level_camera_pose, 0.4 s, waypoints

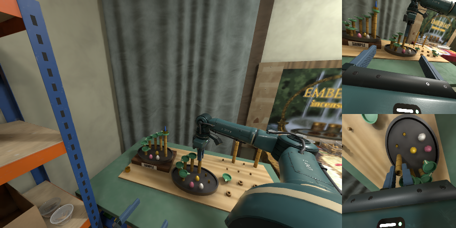R 157 404 506, 0 100 0, -60 0 -80, 17. L -70 420 251, 54 -7 84, 84 0 -54, 110. Base. Head -38 18. Camera 531, 0 31 95, 100 0 0
R539601377500600500440500420017 L483605313554493584584500446110 B500500500 E500500

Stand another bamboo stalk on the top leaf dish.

R539601377500600500440501420028 L482605313553493584585499447110
